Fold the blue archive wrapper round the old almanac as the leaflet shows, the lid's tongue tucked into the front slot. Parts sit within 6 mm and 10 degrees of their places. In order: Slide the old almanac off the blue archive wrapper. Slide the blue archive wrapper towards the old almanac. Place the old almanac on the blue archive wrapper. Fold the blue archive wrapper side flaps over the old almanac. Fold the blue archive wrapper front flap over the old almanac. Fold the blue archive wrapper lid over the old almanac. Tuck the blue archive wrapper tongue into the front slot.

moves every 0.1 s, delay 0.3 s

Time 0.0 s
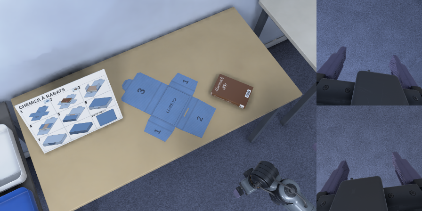C565 R670812358499600502588500547094e746759310 L584810312501600500587499548094e649762248

hold
B503500500
B512499502
B525498503
B537497505
B547496506
B554495507
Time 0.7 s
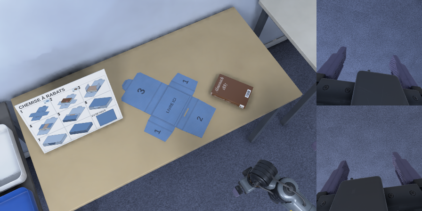C565 R668812361499600502588500548094e745759312 L583810314501600500587499549094e648762249

B560495508
B563495508
B563495508
B561495508
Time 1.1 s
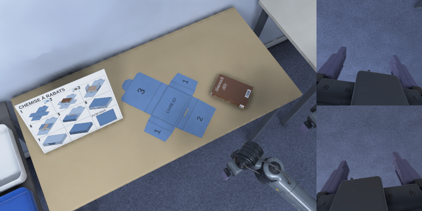C565 R657812380499600502587500549094e736759330 L573810332501600500586499550094e640762266

B556495508
B549496507
B540496505
B531497504
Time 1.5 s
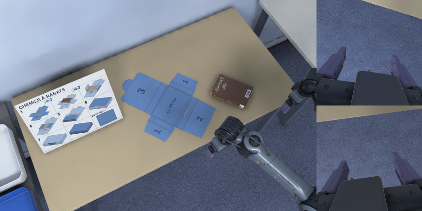C565 R641812406499600502586500552094e719759361 L557809356501600500585499553094e625762294

B516499503
hold
hold
hold
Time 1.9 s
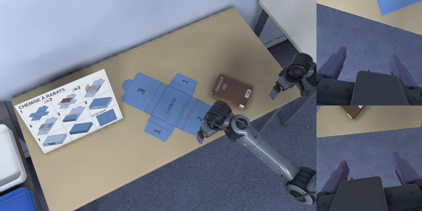C565 R633812418499600502585500553094e713759373 L551809366501600500584499554094e620762305

hold
hold
hold
hold
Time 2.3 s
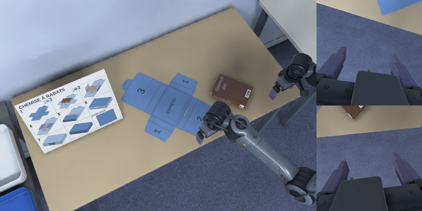C565 R633812417499600502585500553094e713759373 L551810365501600500584499554094e619762305

R498496505501499501495 L502493509501499501495
R496492511502498502485 L503485520502498503485
R492487519503496504500 L503477532503497504500
R489484523504495505474 L504472540503496505474
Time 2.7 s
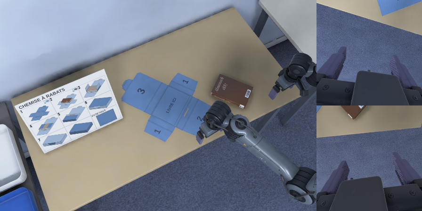C565 R633812417498600502585500553094e712759374 L551809365501600500584499554094e619762305

R489482525504495505500 L507469543504495506500
R490482526504495505477 L510468543504495506485e492494517
R490481526505495506500 L513468542505495506500
R489478528505494506487 L514467541505495506488
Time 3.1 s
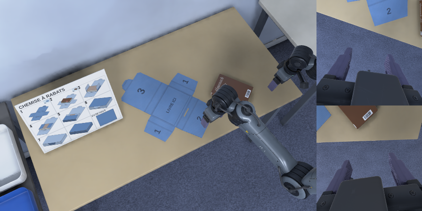C565 R629806426492599506581503558073e711758376 L553799380494600504581503559068e616761309

R490477527505494506500 L516466538505494506500
R488476527506494507485 L518465538506494506485
R488474528506493507500 L522466536506494507500
R488470530506493507484 L524466535507493507484
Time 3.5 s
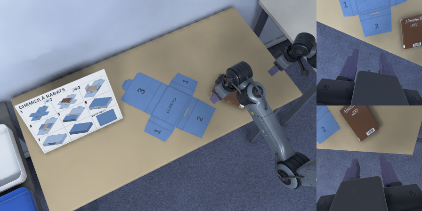C565 R625797437483598512576505565044e707756380 L558784398483598510575506565044e611758316

R487466530507492508500 L527465533508492507500
R487462531508491509492 L531466530508492508492
R489459530509491509500 L533470526509491508500
R491456528510490509495 L533473521510490508495
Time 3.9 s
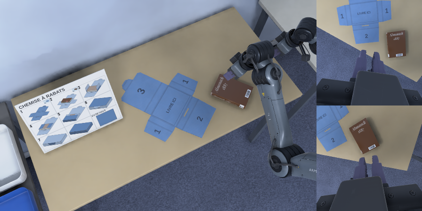C565 R619784450471594518567507573014e703753385 L568768414471594517567507574014e604753323

R492455527510489510500 L531479514510489508500
R493457526509490509500 L526485509510489508500
R494465520508492507500 L519490506508492506500
R496475513506494505500 L512493503506494504500
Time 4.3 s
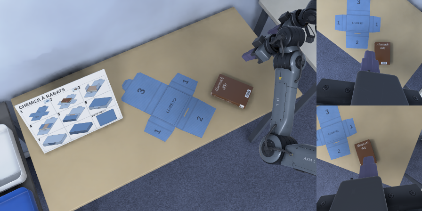C565 R614766463454586525555505584000e698749388 L582755425456587524555505584000e596746330

R498487506503497503500 L507497501503497502500
hold
R500500500
hold
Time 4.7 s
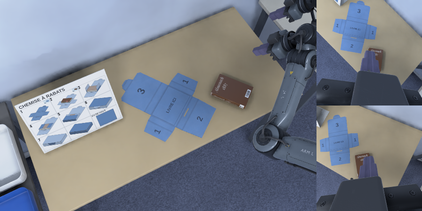C565 R612752471443578527544501590000e692744390 L590751427445579527544500590000e589739334

hold
R500503500 L500503500
R500508500e500507500 L500507500e500508499
R500513500e500514500 L500512500e500514500
R500517499e499518500 L500517499e500519500
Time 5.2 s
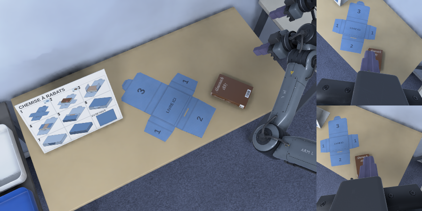C565 R612752471443577528544501590000e691744390 L590751427446579527544500590000e589738334

R500520500e500520500 L500521500e500520499
R500525500e502522500 L500525500e500521498
R500524500e502521500 L500524500e500521499
R500522500e501521500 L500522500e500520499
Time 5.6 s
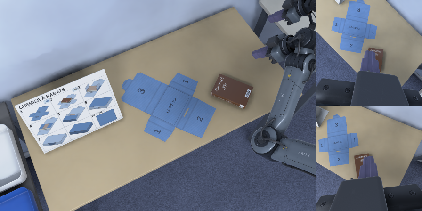C565 R612758471443577527544501590000e692749390 L590758427446579527544500590000e589744334

R500520500e500520500 L500520500e499520500
R501520500e500520500 L500519500e500520500
R500520500e500520500 L500520500e500520500
R500519500e499520500 L500520500e500520500
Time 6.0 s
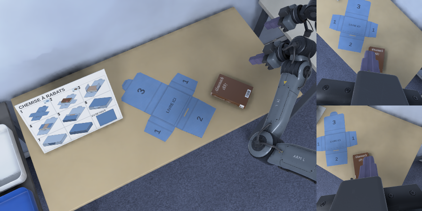C565 R612769471443577528544501590000e692758390 L590768427446579527544500590000e589753333

R500520500e500520500 L500520500e500520500
R500519500e500520500 L500519500e500520500
R500520500e500520500 L500520500e500520500
R500519500e500520500 L500519500e500520500
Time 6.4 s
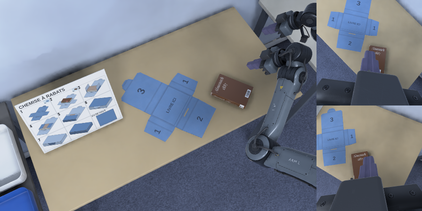C565 R612778471443577527544501590000e692767390 L590777427446579527544500590000e589762333

R500520500e500520500 L500520500e500520500
R500520500e500520500 L500520500e500520500
R500521500e500520500 L500520500e500520500
R500520500e500520500 L500519500e500520500
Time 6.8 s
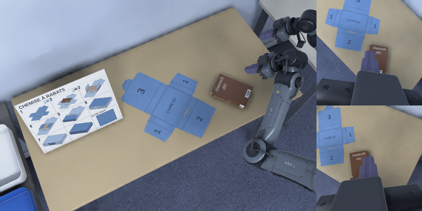C565 R612786471443577527544501590000e692776390 L590786427446579527544500590000e589771333

R500520500e500520500 L500520500e500520500
R500520500e500520500 L500520500e500520500
R500520500e500520500 L500520500e500520500
R500519500e500520500 L500520500e500520500
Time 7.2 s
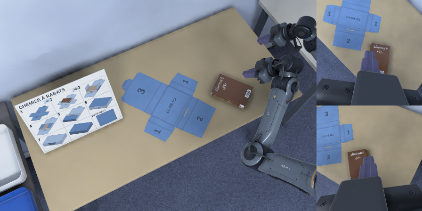C565 R612797471443577527544501590000e692787390 L590796427446579527544500590000e589782333

R500518500e499520500 L500519500e500520500
R500515500e498519500 L500515500e499519501
R500510500e498515501 L500510500e499515502
R500505500 L500505500e500508501
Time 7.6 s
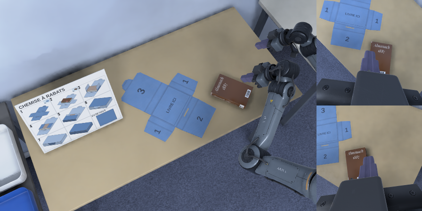C565 R612804471443577528544501590000e692794390 L590804427446579527544500590000e589788333

hold
hold
hold
hold
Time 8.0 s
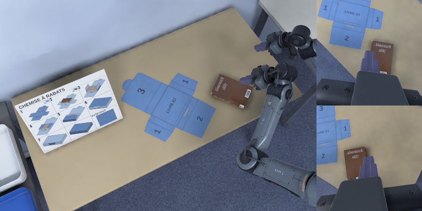C565 R612808471443577528544501590000e691800390 L590807427446579527544500590000e589795334

hold
R500502500 L500502500
R500505500e500505500 L500505500e500505500
R500510500e500510500 L500510500e500510500
R500515500e499516500 L500515500e500516500
R500519500e500519500 L500520500e500520500
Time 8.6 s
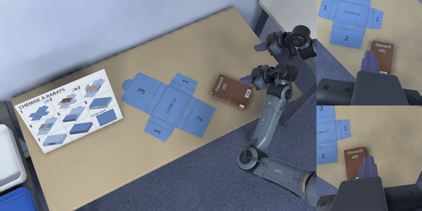C565 R612808471443577527544501590000e692801390 L590808427446579527544500590000e589795334

R500524500e501522500 L500524500e500522499
R500526500e502522499 L500526500e500522498
R500525500e501522499 L500525500e500521498
R500522500e501521500 L500521500e500520499
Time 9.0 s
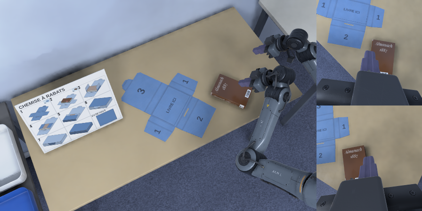C565 R612816471443577527544501590000e692809390 L590815427446579527544500590000e589804334

R500519500e500520500 L500518500e500520500
R500519500e500520500 L500519500e500520500
R500520500e500520500 L500521500e500520500
R500520500e500520500 L500520500e499520500
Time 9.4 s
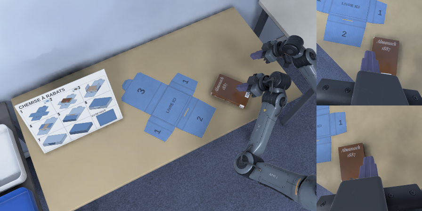C565 R612825471443577527544501590000e692816390 L590825427446579527544500590000e589811333

R500521500e500521500 L500520500e499520500
R500521500e500521500 L500521500e500521500
R500520500e500520500 L500520500e500521500
R500520500e500520500 L500520500e500520500
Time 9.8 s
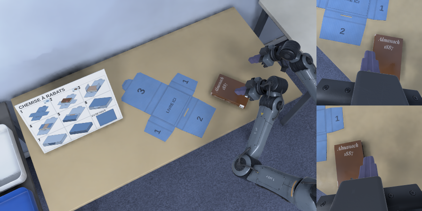C565 R612834471443577527544501590000e692825390 L590834427446579527544500590000e589819333

R500520500e500520500 L500520500e500520500
R500521500e500520500 L500521500e500521499
R500520500e500520500 L500520500e500520500
R500519500e500520500 L500519500e500520500
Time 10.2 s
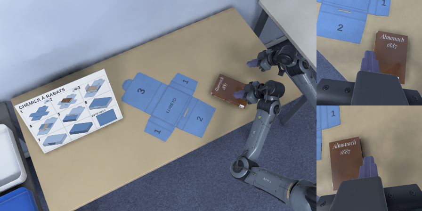C565 R612843471443577527544501590000e692834390 L590843427446579527544500590000e589828333

R500519500e500520500 L500519500e500520500
R500519500e500520500 L500520500e500520500
R500520500e500520500 L500520500e500520500
R500519500e500520500 L500519500e500520500
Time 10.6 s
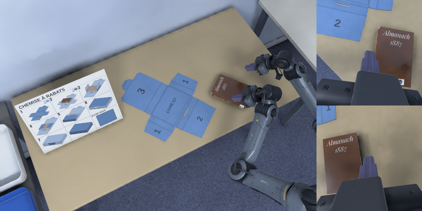C565 R612852471443577527544501590000e692843390 L590852427446579527544500590000e589837333

R500516500e499519500 L500516500e499519501
R500511500e498516501 L500511500e499516502
R500506500e499509500 L500506500e500509501
hold
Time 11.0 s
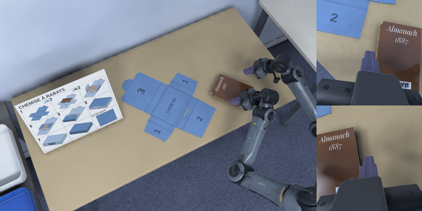C565 R612861471443577527544501590000e692851390 L590860427446579527544500590000e589846333

hold
R500502500
hold
hold
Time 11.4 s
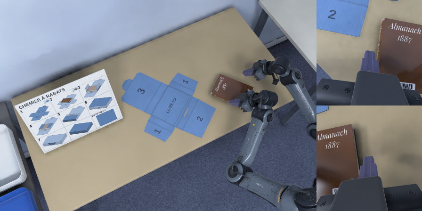C565 R612864471443577528544501590000e691856390 L590863427446579527544500590000e589851334

R494507501 L495508503500499500500
R487515502500499500500 L491516506
R483520503 L488521509501499500500
R481522503 L487523511501499500500
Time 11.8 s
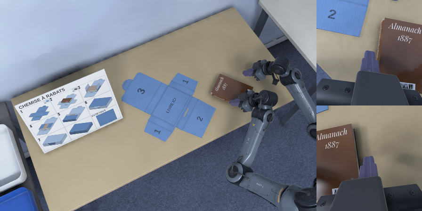C565 R612864471443577527544501590000e692856390 L590863427446579527544500590000e589851334

R483520499 L490520512
R487514496 L495514512
R492506493 L500507511
R495501491 L502501510
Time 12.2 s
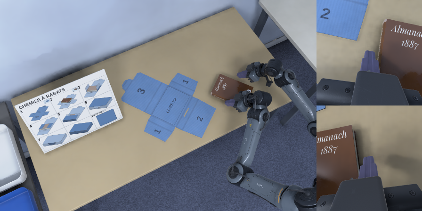C565 R605872472443578527544501590000e692855393 L585872430445579526542499591000e590852333

R497500493 L503499507
L503499506501501500500
R498498494499503500500 L502497506501504500500
R500495493499507500500 L500495508501508500500
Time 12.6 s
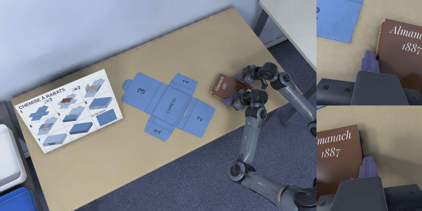C565 R602876470443577528544501590000e693855393 L584876434445579526542500591000e593852336

R501494492499511500500 L497493511501512500500
R502494491499515501500 L497492514501515500500
R502495491500517501500 L498493515502517499500
R501497490500517500500 L499494516502518499500
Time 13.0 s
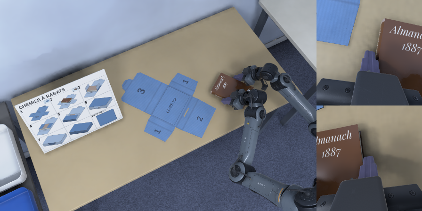C565 R603875470445578530549500587000e694856393 L583875435446579529548500588000e593853335

R501498488500517500500 L499495516501518500500
R501497490500517501500 L498495516501518500500
R501496489499516501500 L498496516502518499500
R501495488499516501500 L498496515501517499500
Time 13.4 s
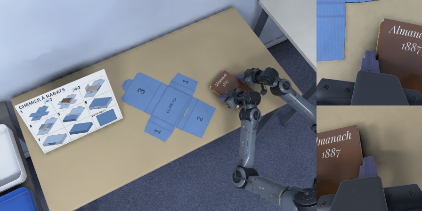C565 R606873468454578543568500573000e700858395 L579874440455580541567500574000e597857332

R501496488500516501500 L499497515501517500500
R500496489500516502500 L499497515501518500500
R499497488500516502500 L500498515501518500500
R498498488500516501500 L502499515501517500500
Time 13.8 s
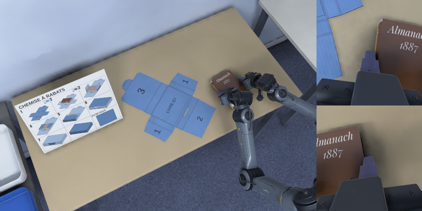C565 R609873465469578555587500549000e704855404 L576873446469580552586500551000e608861334

R496499489500516501500 L503500515501517500500
R495498489500516501500 L503500515500518499500
R495498488500516502500 L504500515500518499500
R495498488500516502500 L505500515500517500500
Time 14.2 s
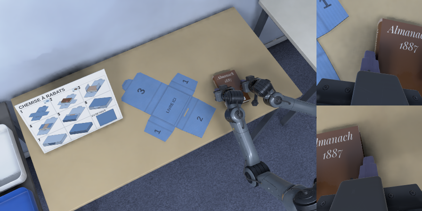C565 R611873462483578561596500528000e703851409 L574873450482579558595500530000e613860338

R495498488500517501500 L505501515500518500500
R495499488500517501500 L505502515500518499500
R495499489500517502500 L506502514500517499500
R495501489500516502500 L507503512500516500500
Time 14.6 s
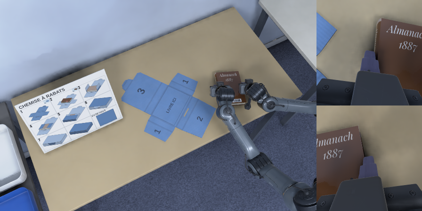C565 R611874459498577563600500503000e697845412 L573873456497579561600500504000e614854347

R495503489500512501500 L507505510500513500500
R496504490500508501500 L506504507500510499500
R503504490499504501500 L500502505
R509501489 L493498503
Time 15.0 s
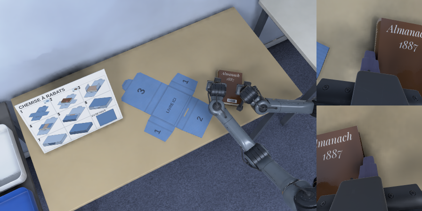C565 R611875455514577562597501477000e689839410 L573874462513579560598500479000e609845354

R508491486 L488489494
R503480484500498500500 L488480486500498500500
R501478489500493500500 L489479480500493500500
R504483497500487500500 L492484476500487500500
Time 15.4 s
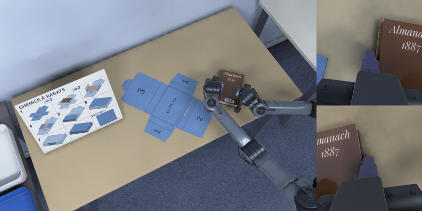C565 R613875451518578560595501470000e688838410 L573875465519579558595499470000e604839357

R508490505500484500500 L497491477500483500500
R509496511500483499500 L500496481499482500500
R507499513500482499500 L499497483499482500500
R505498513500482500500 L499497484500482500500
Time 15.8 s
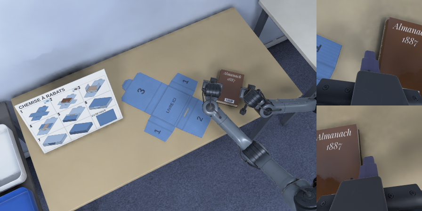C565 R614867447511577562598502480000e693837416 L568867456512579560598500480000e609844355

R506498513500482500500 L500498483500482500500
R506498514500482500500 L502499483500482500500
R503499515500482501500 L504499485500482500500
R500499517500482501500 L506500486500482500500
